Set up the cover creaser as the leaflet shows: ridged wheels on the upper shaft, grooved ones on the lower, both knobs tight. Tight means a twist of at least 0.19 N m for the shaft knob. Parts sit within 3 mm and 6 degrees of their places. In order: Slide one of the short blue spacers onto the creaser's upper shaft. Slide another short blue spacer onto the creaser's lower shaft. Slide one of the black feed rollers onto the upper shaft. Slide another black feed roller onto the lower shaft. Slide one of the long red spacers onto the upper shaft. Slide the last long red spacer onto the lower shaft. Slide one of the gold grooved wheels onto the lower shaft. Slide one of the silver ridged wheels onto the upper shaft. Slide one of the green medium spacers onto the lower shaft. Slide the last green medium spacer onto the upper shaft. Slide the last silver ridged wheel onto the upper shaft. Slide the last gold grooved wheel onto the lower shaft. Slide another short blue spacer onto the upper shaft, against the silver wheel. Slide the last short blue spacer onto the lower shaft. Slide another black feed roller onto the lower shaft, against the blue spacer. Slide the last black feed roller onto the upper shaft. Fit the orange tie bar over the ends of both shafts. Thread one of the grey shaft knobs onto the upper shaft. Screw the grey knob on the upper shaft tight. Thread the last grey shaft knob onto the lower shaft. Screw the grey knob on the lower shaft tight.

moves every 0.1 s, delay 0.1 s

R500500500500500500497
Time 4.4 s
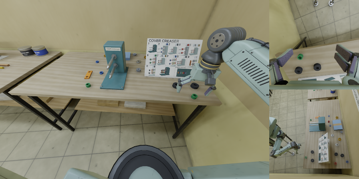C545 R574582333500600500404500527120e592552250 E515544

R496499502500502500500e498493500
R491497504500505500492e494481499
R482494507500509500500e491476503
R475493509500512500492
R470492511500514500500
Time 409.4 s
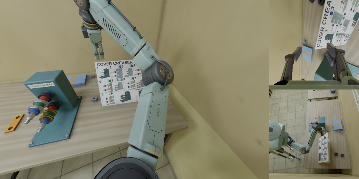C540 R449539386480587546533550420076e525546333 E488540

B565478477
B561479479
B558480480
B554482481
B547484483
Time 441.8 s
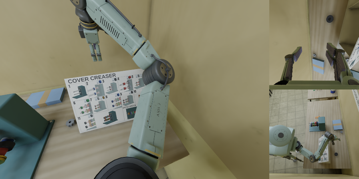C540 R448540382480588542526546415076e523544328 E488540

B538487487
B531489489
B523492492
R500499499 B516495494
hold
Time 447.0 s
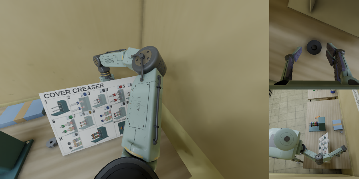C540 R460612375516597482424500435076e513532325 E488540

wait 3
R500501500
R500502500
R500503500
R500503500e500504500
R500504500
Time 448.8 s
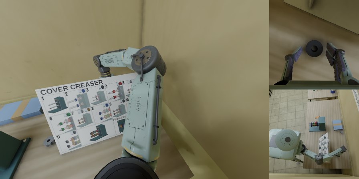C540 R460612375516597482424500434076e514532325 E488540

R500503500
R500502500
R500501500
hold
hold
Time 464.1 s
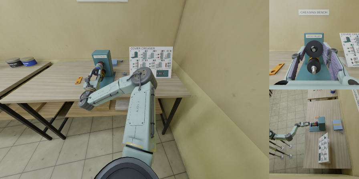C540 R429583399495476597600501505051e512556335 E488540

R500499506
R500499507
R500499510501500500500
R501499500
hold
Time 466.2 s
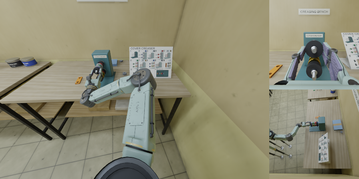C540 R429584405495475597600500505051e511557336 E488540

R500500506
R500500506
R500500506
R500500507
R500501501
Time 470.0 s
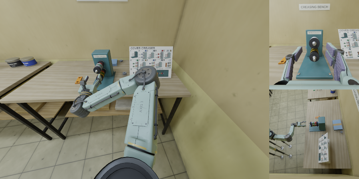C540 R431583382494496600600501507077e518553333 E488540

R511502494483500500500
R511502495483499500493
R512503495483499500500
R511502495483499499500
R511502495483499499500
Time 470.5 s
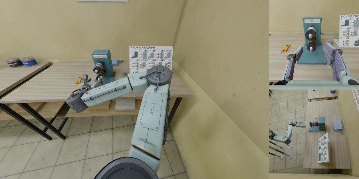C540 R436585379493526596600502507068e529551329 E488540

R512502496482499500496e518495491
R512502496483500500500
R512501495483500500497
R512502495482499499500
R512501495482499499500
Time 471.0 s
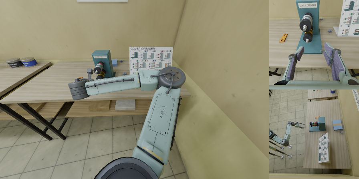C540 R442586376492552585600504507062e538551325 E488540

R512502495483499500500
R512502494483500500496
R512502494483499500500
R512502495484499499500
R509502496487500499500
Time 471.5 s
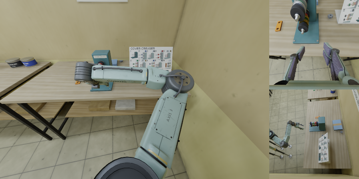C540 R448587373491575565600506507058e543553323 E488540

R505500497492500500500
R502500498496500500500
hold
hold
hold
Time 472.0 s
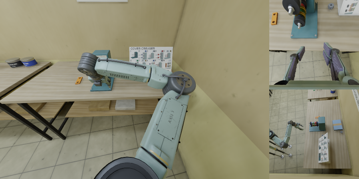C540 R450587372491582557600506507058e543554323 E488540

B502502501
B506506502
B513513505
B521521508
B528528510
B533533512
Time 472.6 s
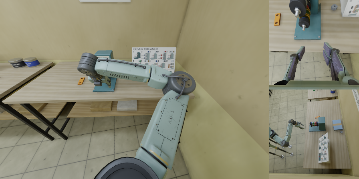C540 R450587372491581557600506507058e541554324 E488540

B537537513
B540541515
B542543516
B542544516
B541542515
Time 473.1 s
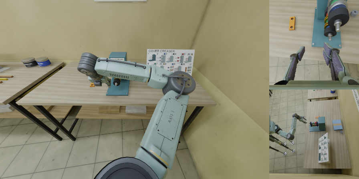C540 R450587372491582557600506507058e540554324 E488540

B539540515
B535536514
B532532512
B527527510
B519519507
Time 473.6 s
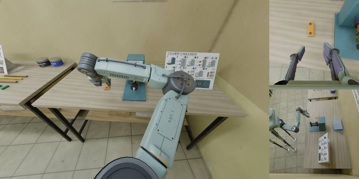C540 R450588372492582557600505507058e544553323 E488540

B512512504
B505505502
hold
hold
hold
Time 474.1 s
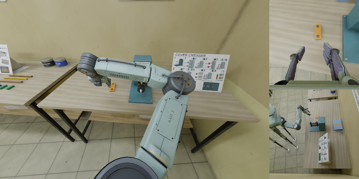C540 R450587372491582557600506507058e543554323 E488540

hold
hold
hold
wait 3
R500503507497500499500
R500507515493500499500
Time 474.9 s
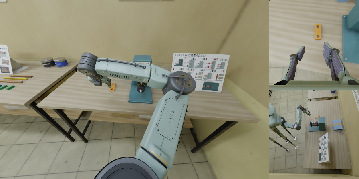C540 R450588373492582556600505507058e543554323 E488540

R501513525489500498500
R503517530486500498500
R503519533485499498500
R502520533484499498500
R502519533485499497500e472507514
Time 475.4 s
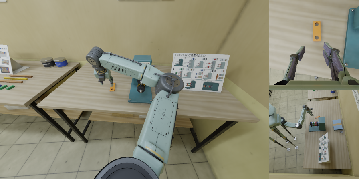C540 R451596388494594534600504507058e534559329 E488540

R502518534485500497500
R502518534485500497500
R501520533485500498500
R500525530487499498500
R500528525490500498500
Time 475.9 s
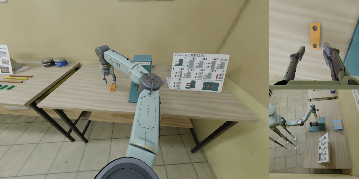C540 R452608406499600505600501507058e514564337 E488540

R500526517493500498500
R500519510497500499500
R500509504
R500502502
hold
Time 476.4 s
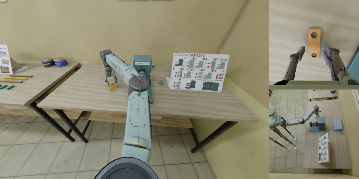C540 R452615410500600500600500507058e505568338 E488540

hold
hold
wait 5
R500502500
R500504501
R500505502499500500500
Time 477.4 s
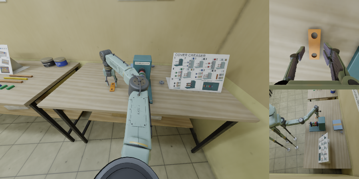C540 R452615410500600500600500507058e505569338 E488540

R500505502
R501506501e499499500
R501506501
R501505501
R500505500
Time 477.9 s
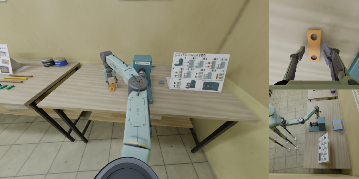C540 R452617411500600500600500507058e504568338 E488540

R500506500
R500505500
R499504500
hold
hold
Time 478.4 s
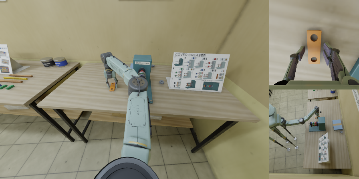C540 R452620411500600500600500507058e505570339 E488540

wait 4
R500500499
hold
hold
hold
R500500500500500499470
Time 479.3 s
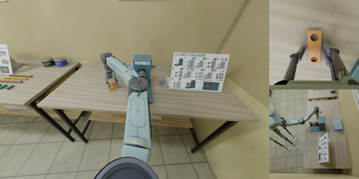C540 R452620411500600500600500507058e505570339 E488540

hold
R500500500500500500500
hold
hold
hold
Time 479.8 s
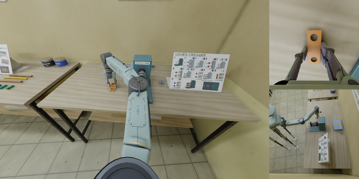C540 R452620411500600500600500507039e505570339 E488540

hold
hold
hold
hold
R500491498502500500500
R500481496504500500500
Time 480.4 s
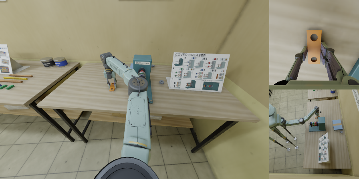C540 R452620410500600500600500507039e506569338 E488540

R499471493507500501500
R498467491509500501500
R494472489512500501500e525484494
R491480488514500501500
R490485488516500501500
